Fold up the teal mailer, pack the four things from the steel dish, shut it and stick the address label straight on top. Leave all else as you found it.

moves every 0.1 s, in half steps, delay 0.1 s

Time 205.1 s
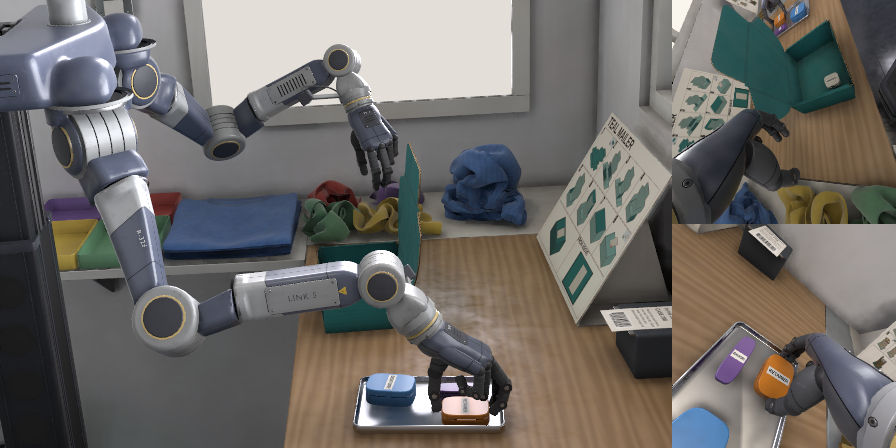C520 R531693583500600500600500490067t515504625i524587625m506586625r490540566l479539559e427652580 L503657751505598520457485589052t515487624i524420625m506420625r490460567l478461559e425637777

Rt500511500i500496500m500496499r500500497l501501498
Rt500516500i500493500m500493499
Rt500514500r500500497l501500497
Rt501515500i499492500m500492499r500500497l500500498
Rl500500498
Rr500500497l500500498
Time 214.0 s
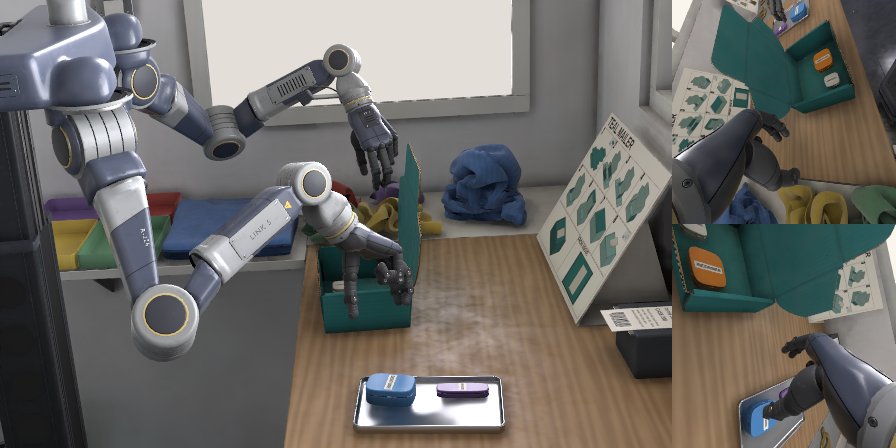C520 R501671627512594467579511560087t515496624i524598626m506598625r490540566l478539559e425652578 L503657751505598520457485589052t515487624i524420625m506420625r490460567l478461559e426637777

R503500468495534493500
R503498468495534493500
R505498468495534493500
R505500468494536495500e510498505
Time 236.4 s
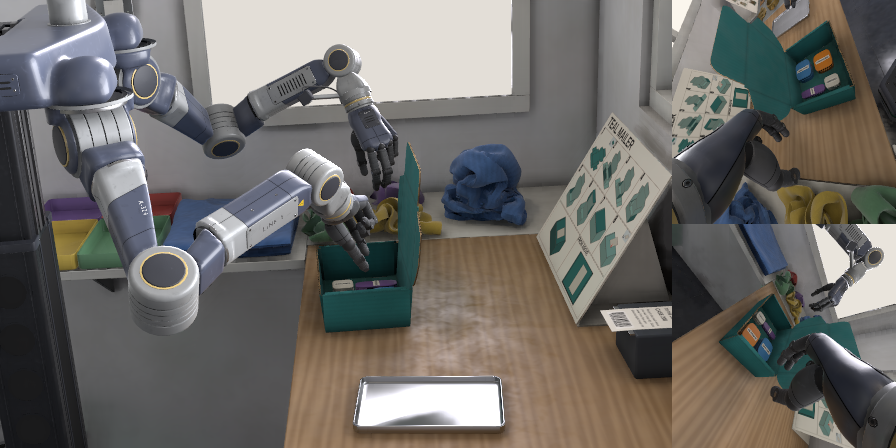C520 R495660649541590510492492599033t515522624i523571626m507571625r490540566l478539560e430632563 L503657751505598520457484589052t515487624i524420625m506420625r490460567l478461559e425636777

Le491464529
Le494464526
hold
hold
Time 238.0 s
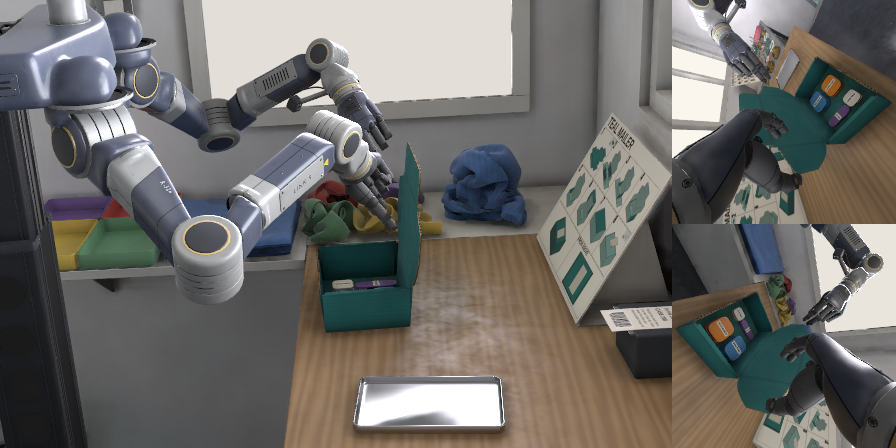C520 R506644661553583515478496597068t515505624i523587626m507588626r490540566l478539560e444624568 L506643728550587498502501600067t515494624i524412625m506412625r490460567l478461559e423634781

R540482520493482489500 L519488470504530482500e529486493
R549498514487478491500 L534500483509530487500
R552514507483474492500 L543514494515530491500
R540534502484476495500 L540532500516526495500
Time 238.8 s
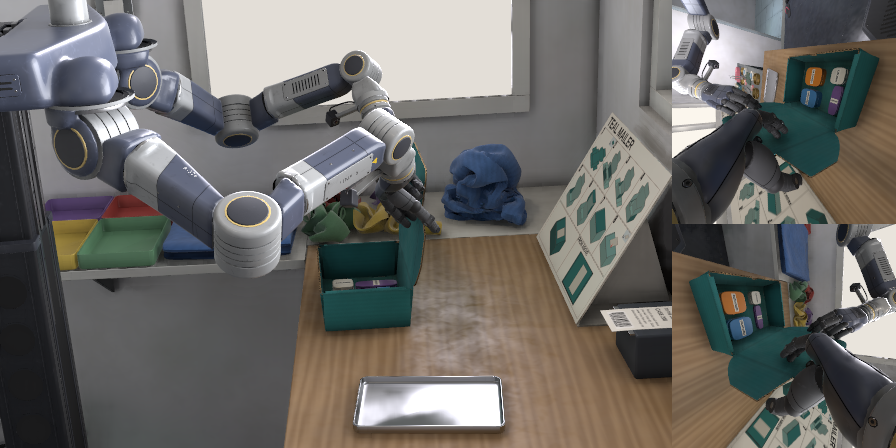C520 R521651665556581517456512589068t515505624i523587626m507588625r490540566l478539560e457620579 L518651722558581489535488593067t515494624i524412625m506412625r490460567l478461559e433631775

R486498501520526506500 L486500497482474504500
R488490501522528506500t502501500m499499500 L488492497478470504500
R490490499522530506500 L488492497478470504500
R490490501520532506500t504501500 L488490497478470504500t503499501e466526499
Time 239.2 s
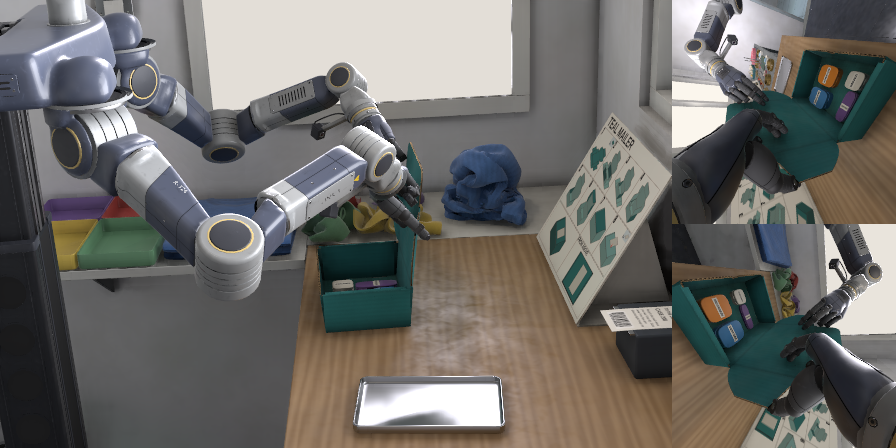C520 R518653665556581518474497597068t512505624i523587626m507589625r490540566l478539560e451627576 L515653722558580489516503599068t512495624i524412625m507411625r490460567l478461559e426638775

R490490501520532506500m498498500 L488490497478468504500t505499501
R488490503522530506500t505501501 L486490497478468504500
R488490505522530506500m497498500e474526496 L486490495478470504500t506499500m499501500
R487492507522532506500t505501501e476528500 L487492491478470502500t506499500
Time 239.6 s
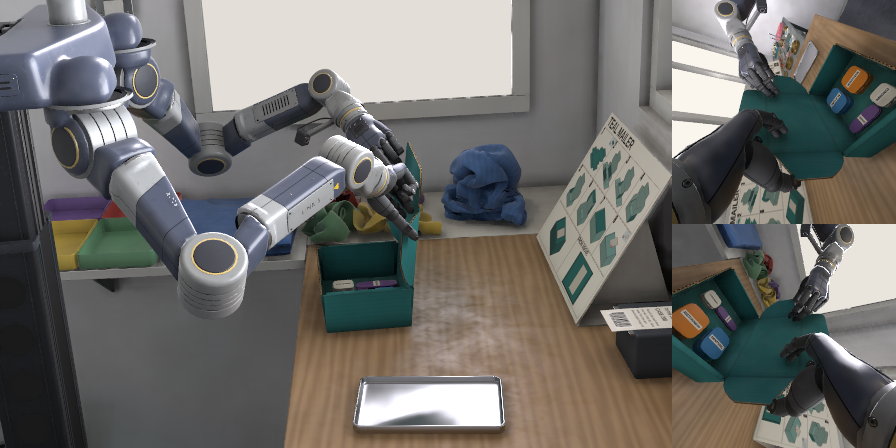C520 R516651666556581517497481598067t513505624i523587626m507588625r490540566l478539560e444633574 L513651721558581489492519598068t513495625i524412625m507411625r490460567l478461559e419644774

R485496511522532506500t505501500 L487494487478470502500
R482498517522530506500t503502500i500499500m499498500 L484496477478470504500
R480500526522530506500t502507500i500497500m500497500r500500498l501500498 L483500468480470504500t504499500
R484500543520528506500t501509500i500496500m501497500r500500497 L488500455482472504500m499499501
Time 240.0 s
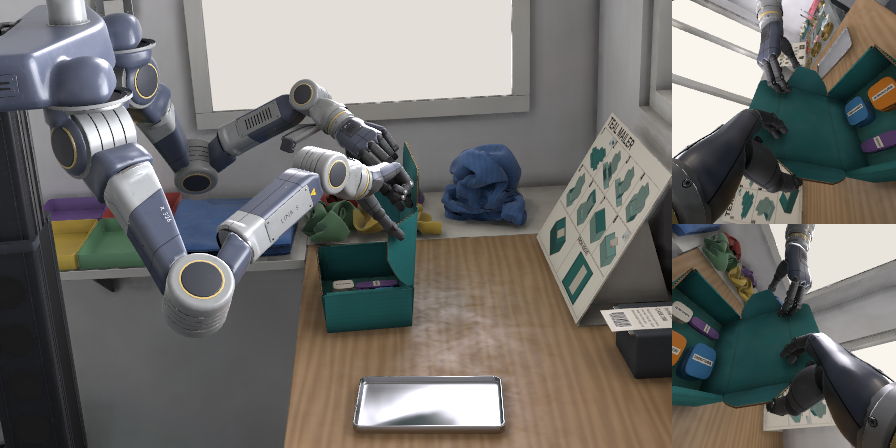C520 R513650669557581517520466592065t514506625i523587626m506584625r490540566l478539560e439640575 L510650717558580488470534589067t515495624i524412625m506413625r490460567l478461559e412652769

R489498553516524505500t501506500i500498500m501500500l501500497 L497498447484476503500
R495498536510514503500t501498500i500503500m500505500r500500502l500500501 L499498462490486501500t504498501m499499501
R495500514t502496500r500500502
Rt503496500m500504500r500500502 Lt503497501m500498500
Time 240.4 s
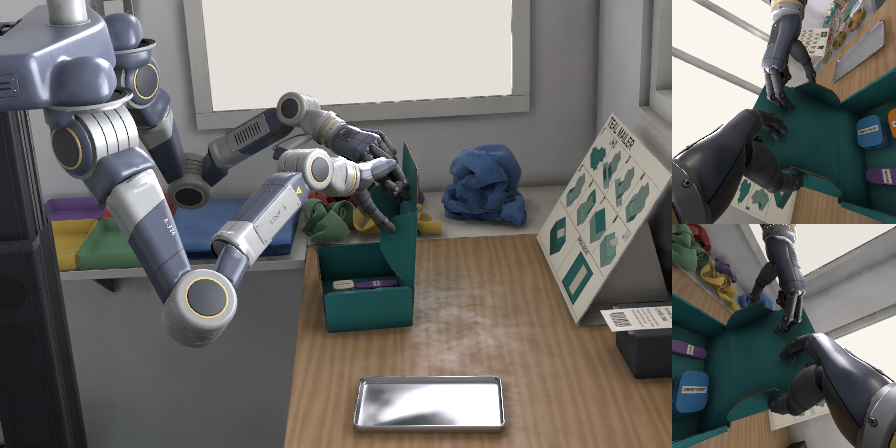C520 R511650677556581517534458584064t513507624i523586626m506586625r490540564l479539558e437650585 L509650710558581489457542580069t516496624i524412625m505413626r490460567l478461559e409658762

Rr500500501l500500501
Rt503500500 Lt502496500m501498500
Rt503501500 L498500498t500497500i500503500m501502499r500500499
Rt503502500 Lt499492500i499505500m500505499r500500497l501500498
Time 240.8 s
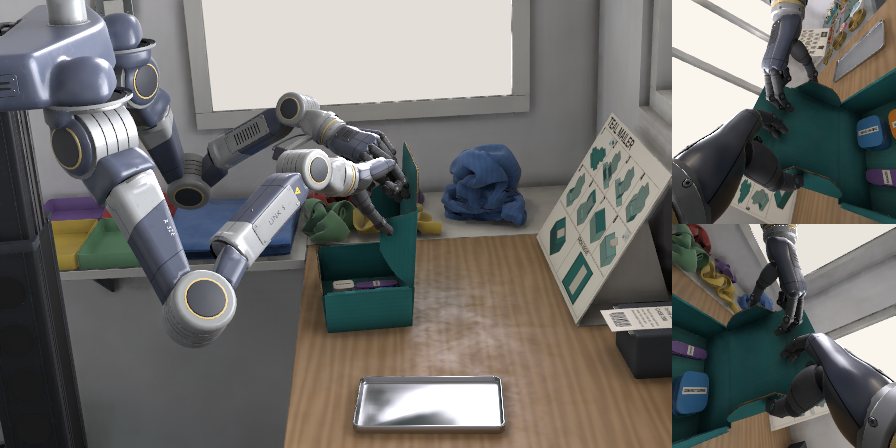C520 R511650677557581517534458584070t514503624i523588626m506588625r490540566l479539560e437650586 L509650709558581489457542580068t517496625i524412625m506412626r490460567l478461559e409658762

Rt503503500 Lt499487500i499507500m500508499
R499498494504500502500t502501500i500496500m500495500 L497498506496500502500t499501499i500504500m500504500r501500500l500500501
R500494472513498509500t501501500i500489500m500488500 L495494530485502509500i500511500m500510500l500500502
R503488448523496516500t500501500i500489500m500488500 L491488553475502514500t501506500i500511500m500511501r500500501
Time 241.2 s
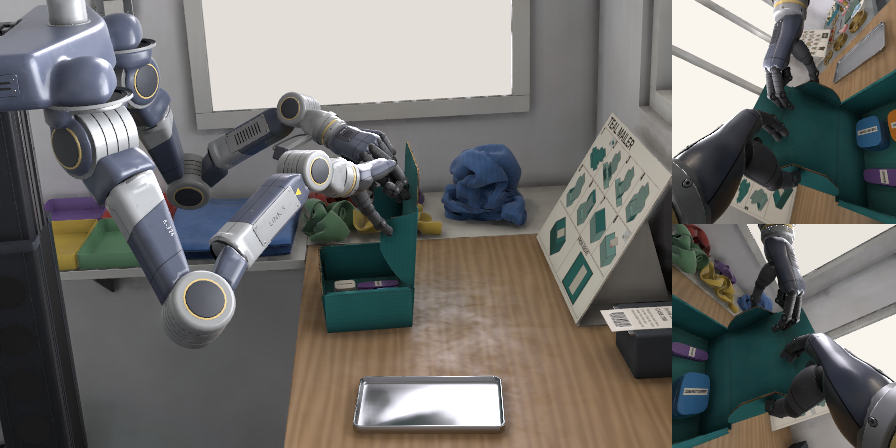C520 R511650676555581519534457583067t515503624i523585626m506585625r490540566l479539560e436650585 L509650710557581486457543579059t514493624i523419625m506419625r490460565l479461558e409658762

R503484440528496521500i500489499m500488500 L492486564471500515500t501492500i500501500m500501500
R503484442528498523500t500508501i500500499m500500499 L495488562470500517500t502476498i500502499m500502498r500500498l500499498e496488522
R506488450526500524500t501525499i500493499m500494498r500500498l500500498 L500490550470500519500t503458492i499513497m500512495r500500497l501500497e504484522
R509490463524502524500t502539493i499486497m499487495r500500497l501500497 L503492538472498522500t504456485i498521494m499520493r500500497l501499497
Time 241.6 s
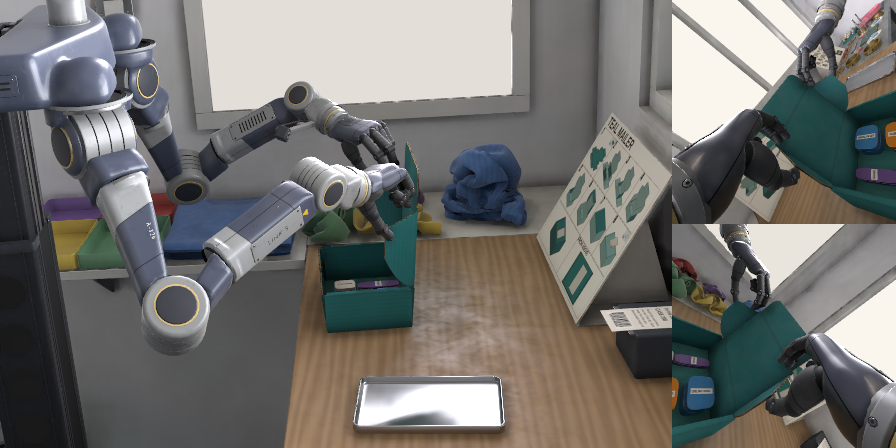C520 R512647664542583537540446574053t515507625i523575625m506575625r490540566l479539560e430648577 L507647723546583468451554569039t515480624i523427625m506426624r490460565l478461558e407656766

R510494475524502526500t504544487i498478495m499480494r500500497 L504494526476496524500t504467486i498520494m499519494r500500497l501499498
R510498481522504528500t499495501i501501501m500501502r500500502l500500502e506494497 L506496519476496526500t498519507i501491503m500493505r500500502l500500502
R511498485519504530500t499490505i501505503m501505504l500500502 L509498515476496526500m501487507r500499503l500501503
R511498485519504530500t498479506i501511503m501510504r500500502 L509500513478496526500
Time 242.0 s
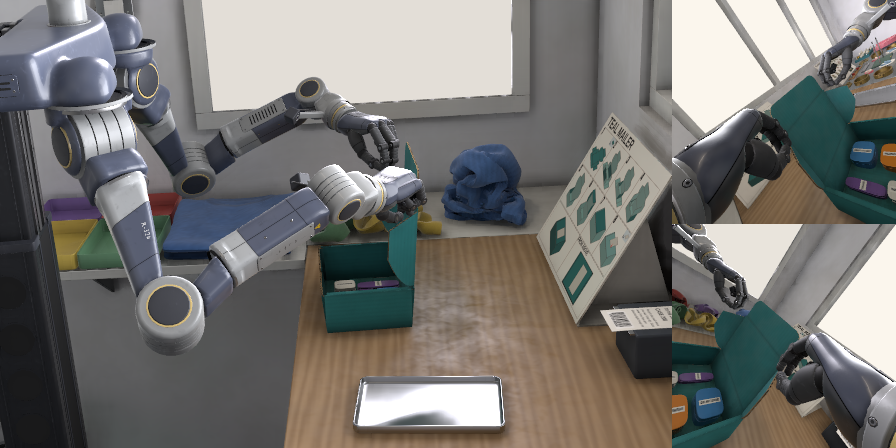C520 R514646659526582551554444563011t516537621i523563624m506563623r490540565l479539558e429647575 L509646728532582452439556556007t516459620i523437624m506438623r490460563l479460557e409653769

R509500487520504528500t499492502r500500501l500500501 L509498515478494524500t499510502r500500502
R509500487520506528500m500503501 L509498515478494524500l500500501
R509500487519506530500 L509500515478494526500
R509502487517506530500 L509502515478494526500
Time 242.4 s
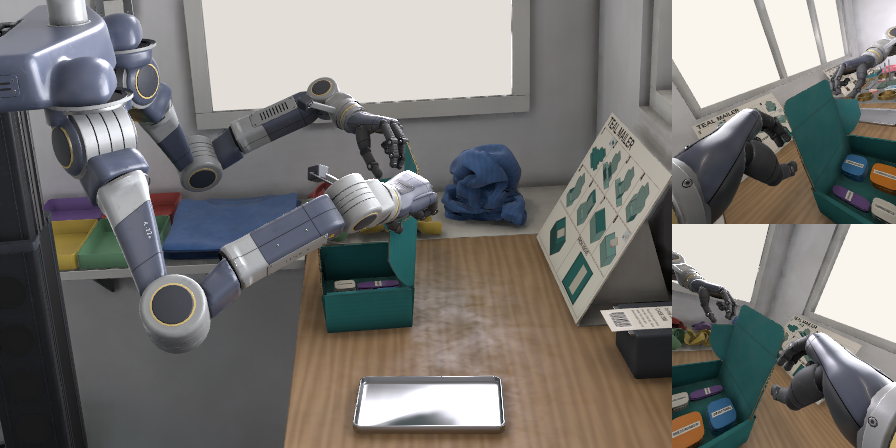C520 R516646656510577563568449553031t515524624i523570625m506570625r490540566l478539560e430647576 L510646731518577439426552544031t515476624i523430625m506430625r490460566l479461559e413651770

R509504489515508529500 L507506511480494526500
R507508491513510529500e504492496 L507510509483490529500e507488509
R505514494509512529500 L505514507487486529500
R506520497505516531500 L506518505489484529500
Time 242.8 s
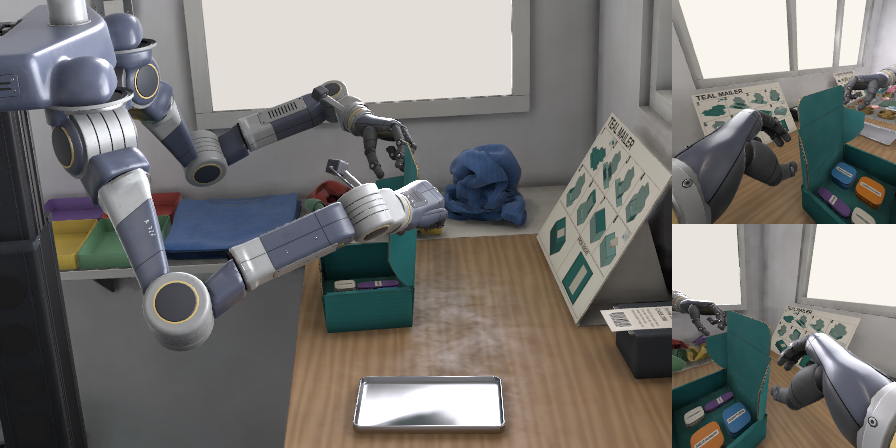C520 R518647654497570571582461542031t515524624i523570625m506570625r490540566l478539560e431646576 L512648733506570429414540532031t515476625i523430625m506430625r490460566l479461560e415649772

R506524499503516530500 L506522503491484529500
R504524498503516530500 L504522502493484530500
R506524499503516530500 L504522500493484530500
R506522501504516528500 L504522496494484528500
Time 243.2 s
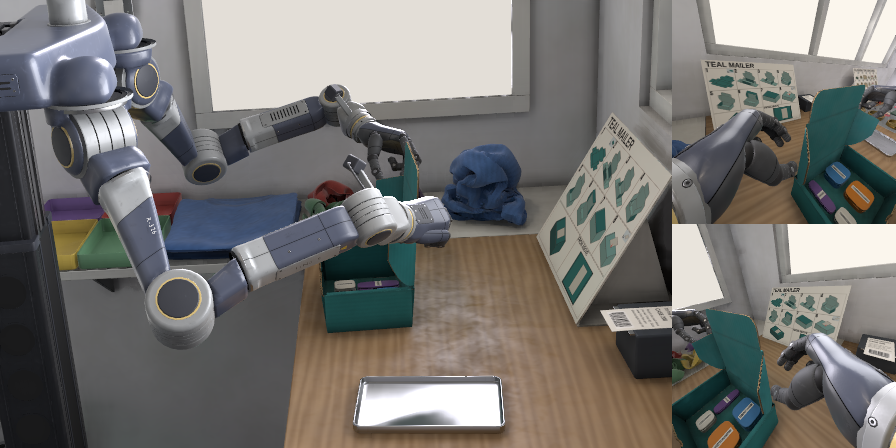C520 R519652654490567574592478532031t515524624i523570625m506570625r490540566l478539560e432645575 L513652733500566425405523520031t515476625i523430625m506430625r490460566l479461560e415648772

R500518518502514524500e514490499 L502518480494488524500
R495514536502510518500e518490502 L499514462494490518500
R492506547 L498506450497494510500e505502494
R489498551500502502500 L497498446
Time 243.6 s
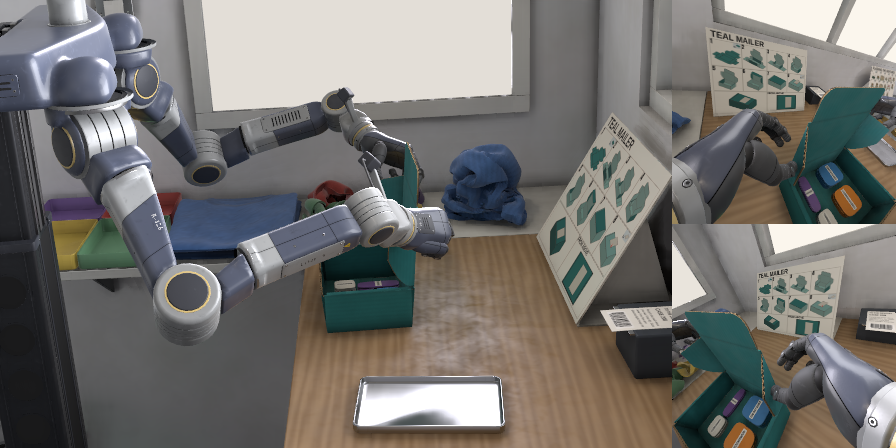C520 R519656660485562577598496522031t514524624i523570625m506570625r490540566l478539560e435643575 L514656728496562422401505509031t515476624i523430625m506430625r490460566l479461560e416649771

R490498545 L496496451t501500500
R492500539t502500500 L498500460
R493500538 L497500464
R493498536 L497500466t502499500
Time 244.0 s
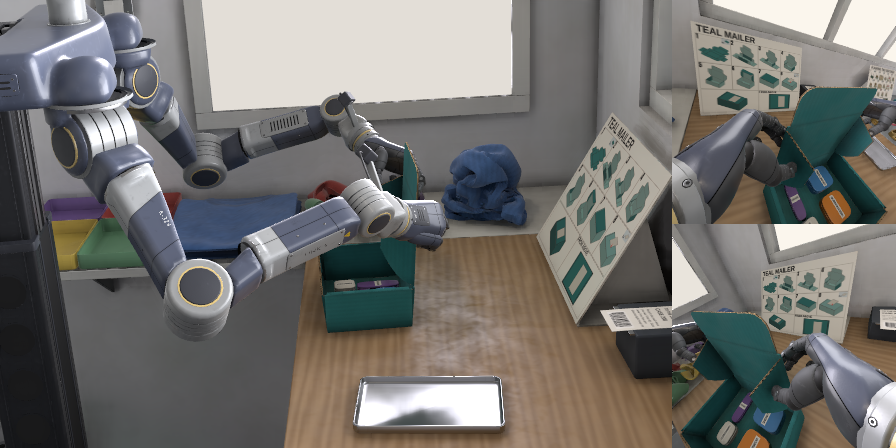C520 R518656669485562577598496521031t513524624i523570625m506570625r490540566l478539560e438643577 L514656718496562422400504509032t514477624i523430625m506430625r490460566l479461560e416650770

R494498522t503500500 L498500480t503499500
hold
Rt503501500 Li500501500
Rt503501500
Rt502500500i500496500m500495500 Lm500505500
Rt501500500 Lt501500500i501500500
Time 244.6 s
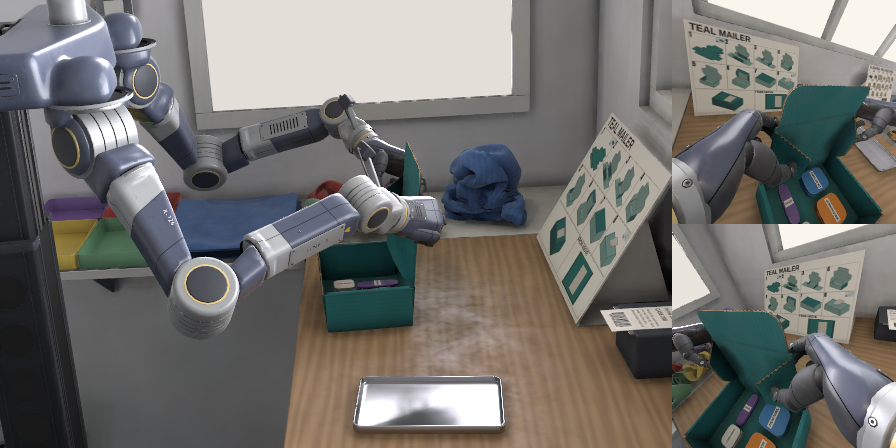C520 R517656673485562577598496522032t515523624i523570625m506570625r490540566l478539560e439643579 L514656715496562422400504509032t514477624i523429626m506430625r490460566l479461560e417650768

Ri500496500m500495500 Lm500505500
Ri500501500m500495500 Lt501489498i500505499m500504498r500500499l500500499
Rm500495500 Lt503473492i498513497m499511495r500500497l500500498
Rm500497500 Lt505459483i497520494m499517491l501500497
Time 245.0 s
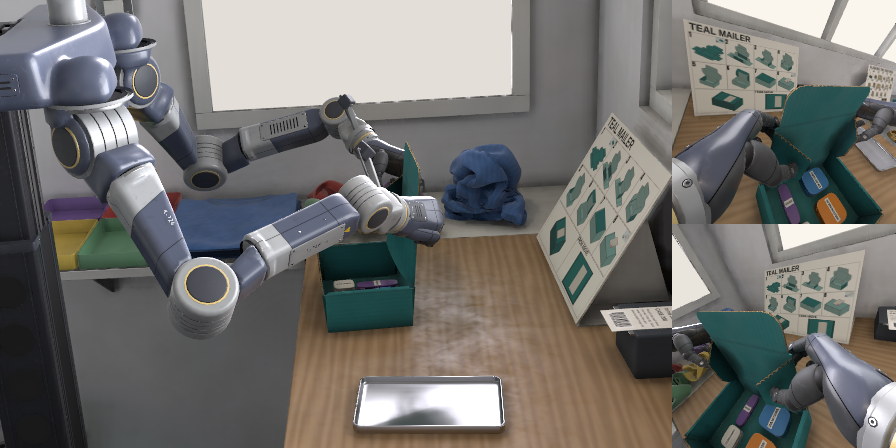C520 R518656673485562577598496521029t515522624i523567625m506564626r490540566l478539560e439643579 L514656715495562422400504509030t514477624i524430625m506434626r490460566l479461560e417650768

Rt502518496i499491498m499493496r500500498l501500498 L498498498t505465483i498519493m499518491r500500497
Rt503535488i498483495m499486492r500500497l501500497 Lt503477489i498518493m499515493r500500497l501499497
Rt505543481i498479492m499481489r500500497 Lt501486494i499514496m500512496
Rt503530486i498483493m499483491r500500497l501500497 Lt500489496i499511497m501509497r500500497l500500498
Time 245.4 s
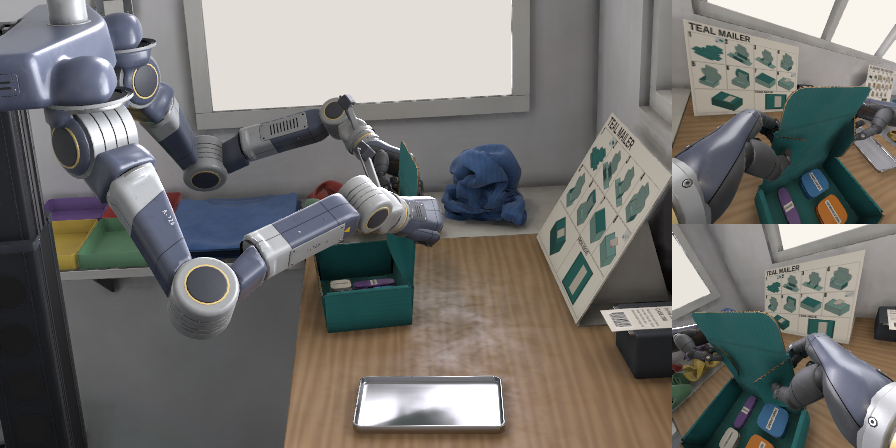C520 R518656673485562577598496521013t516533622i523562624m506559623r490540564l479539558e439643579 L514656714496562422400504509001t516457620i523439623m505443622r491460562l479461556e417650768

Rt502522490i498483494m499484493r500500497 Lt500486494i498511496m501509496r500500497l500500498
Rt501515494i498487496m500487495r500500497l501501498 Lt499487494i498510496m500508496l500500498
Rt501512495i499489496m501490496r500500497l500500498 Lt499483493i498513495m499511495r499499497l500499498
R496498500500498498500t500514494i499490496l500500498 L496500502500502498500m499511496l500499498
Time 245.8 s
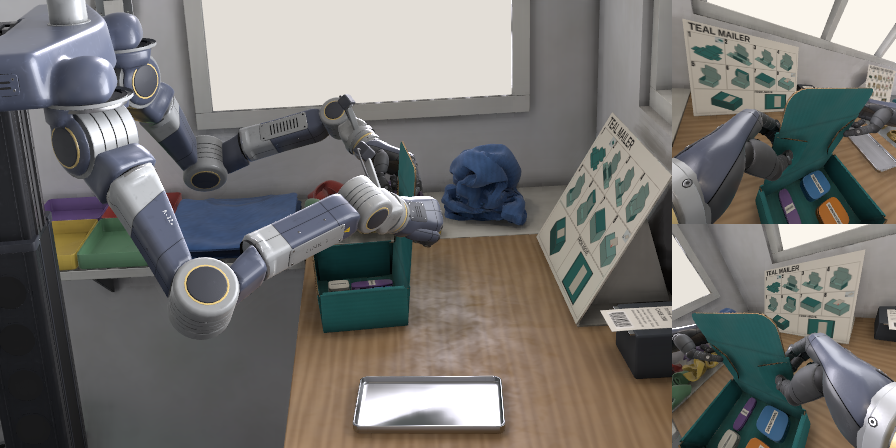C520 R518656673486562577598496521000t516540621i522557623m505553623r490540561l479539555e439643579 L514656714496562422400504509002t516459621i523441624m506444623r491460559l479460553e417650768

R490500499501498494500t500518493i499487496m499488495r500501497l500500498 L488502499501502492500
R482502498501496486500 L478504498503504486500
R470504497500492476500 L468504497504508478500t500478490i498515494m500513493r500498499l500499499
R462506499501490470500t500523490i497486494m499487493r499501499l500501499e456528498 L462506497504510472500t500475488i497517494m500515492
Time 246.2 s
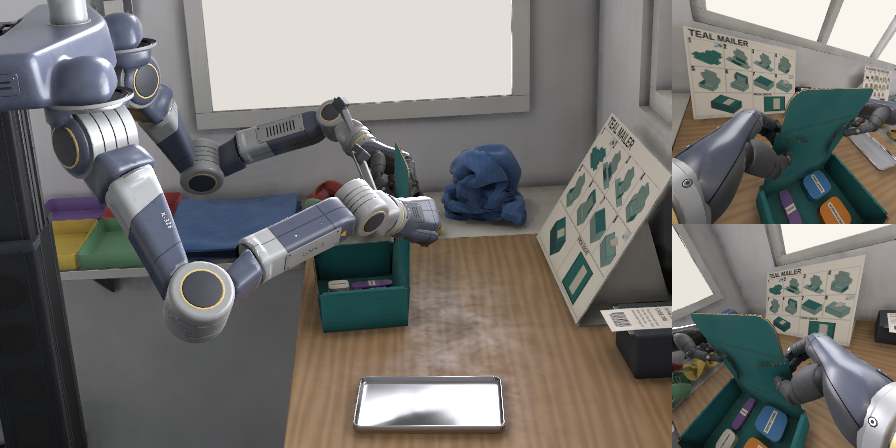C520 R516656672488563577597491523001t516538622i524555624m506552623r490541558l479539553e437645579 L512656714498563422401510511001t516459621i523441624m505445624r490459557l478459552e414652767

R458510498501488468500t500527487i496484493m498485492 L460510496505512468500t501471485i497518493m499517491
R458512498499488468500t501531485i496483492m499484491r500501499l500501499 L460512494505512468500i497518492e454530470
R458516498499490468500t501532484i497481491m499483490r500501499l500501499 L460516494505512468500t501469484i497519491m499518490e455528466
R458522500499488468500t501532483 L461520492507512468500t500469483e457528460
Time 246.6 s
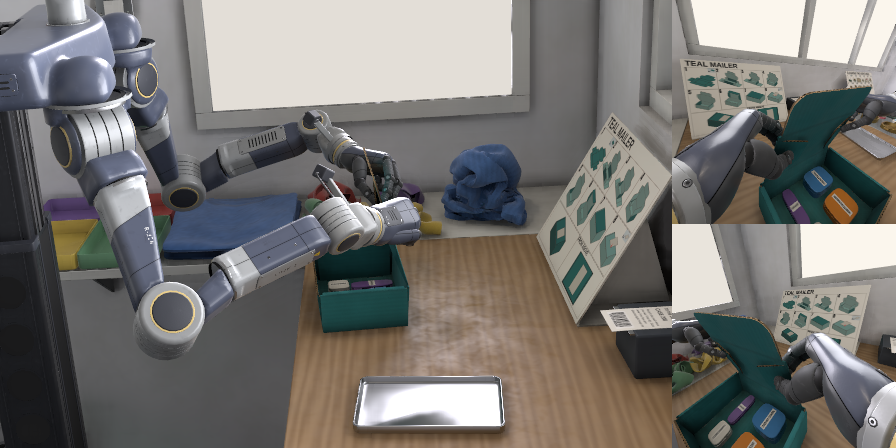C520 R508657672498564577590468530000t517538622i521555624m506552624r490542557l478541552e425652579 L505658714507565424407532518001t517460622i524442624m507445624r490457556l478458551e404659761

R460526500497488470500m498482489r500501499 L461526492507512468500
R460530500495488469500 L464530495509512469500
R464534499495488469500 L468532495509510469500
R466538499495488469500t500533482i500484492 L470536497509510469500t501467482i497516493
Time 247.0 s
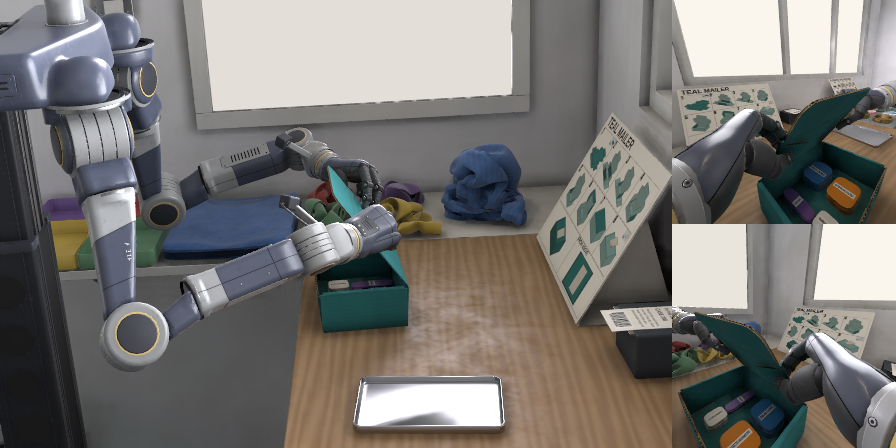C520 R500661671509565576577447536001t517537623i520553624m507553624r490543556l478541551e411660585 L496662713518565426419553527002t516461623i523444624m505445624r490457556l478458551e395665751

R468542499495490469500e446524543 L472538498511510471500
R474538498494490471500t499534481 L478534496510508473500t500466481
R486526499495492484500 L488522497507506485500
hold
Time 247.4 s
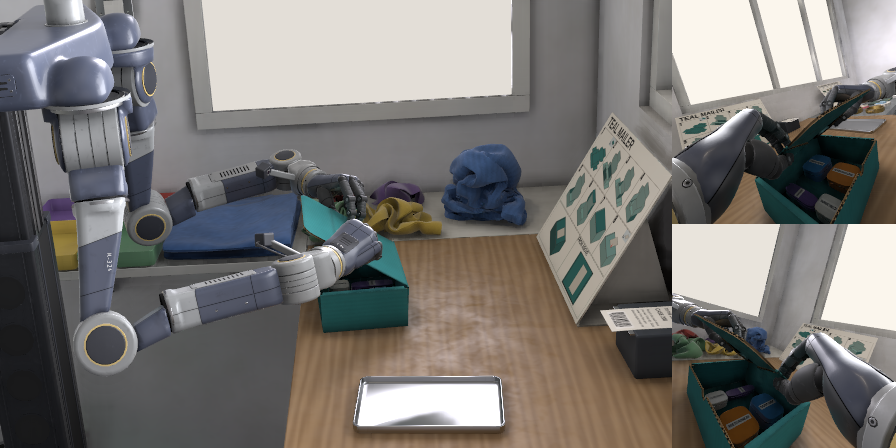C520 R494668671520563575559431542001t516536623i518552623m506553624r490543556l478541551e399666595 L491668713530564429436569535003t515462623i522445623m504445623r490457556l478458551e389669739

hold
Rt499534482m498482490 Lt500466482i499514494m501517491
R500512498497498510500t498517494i502492497m499491496 L500508502499502510500t499483493i500507497m501508496
R502512496501498516500t500499500i500501500m500499500 L501510506497502516500t501500500i499500500m501500500
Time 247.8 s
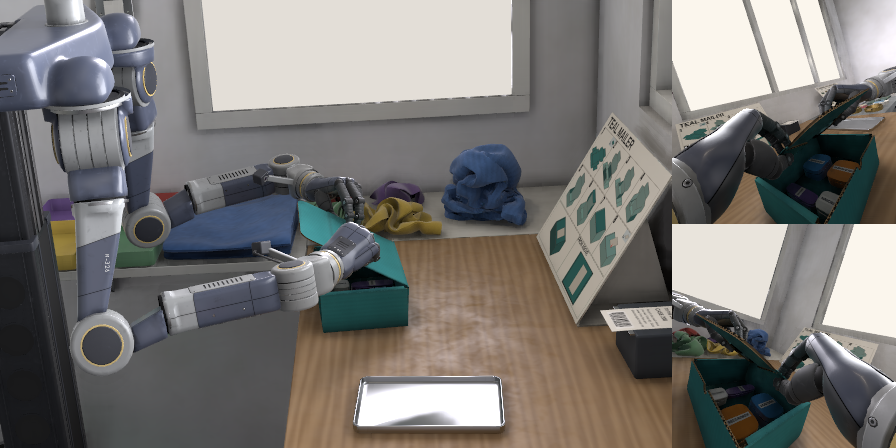C520 R494668671522562575557429542001t516536623i518552623m506553624r490543556l478541551e398666597 L490669713531563429438570536003t515462623i522445624m504445623r490457556l478458551e389669738

R505514492502500522500t500499500i499502500m500501500 L505512510494500522500t500502500i499498500m500499500
R507514489504500528500t500498499i499503500m500503500 L505510514492500527500t499503500i499497500m499498500
R507510489505500531500t500498499i499503500m500503499 L505508514489498529500t500502500i500496500m499498500
R505508488505502531500t500495499i500509501m500509499r500499502l500499501 L505506514489498529500t500507500i500492501m500494500r500501502l500501502
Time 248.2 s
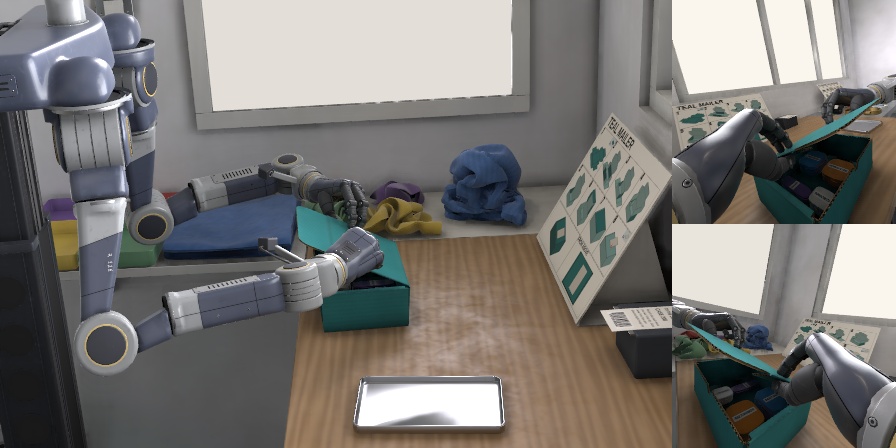C520 R494670670514562577565436540008t516532624i518554623m506556625r490543556l478541551e401665594 L491670714524563426430564532009t515466624i522443624m505441624r490457556l478458551e390668742

R503508488505502531500t499496500i501509502m500510500r500499504l500499503 L503506514489498529500t500506500i501493501m501494500r500501504l500501503e509490535
R505508490507502529500i503508501m500508500r500497505l501497504 L503506514490498527500t500505500m501494500r500503505l501502506
R503506494506502525500t499498501i504505501m500502501r500499506l501499505 L503506512490498523500t500503500i501498501m502497500r500501506l500501504
R500504496504502518500i503503501 L501506508492498517500m502499500l500500503
